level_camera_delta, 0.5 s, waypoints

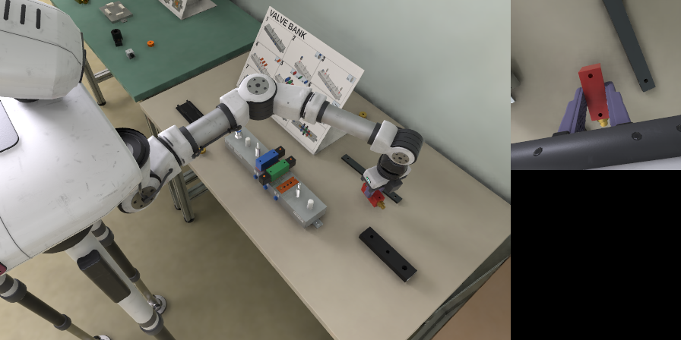R 328 872 572, -4 99 12, 91 -1 42, 25. Base. Camera 937, 0 80 60, 100 0 0

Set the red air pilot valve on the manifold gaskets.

R388442558500569501475 B500500500
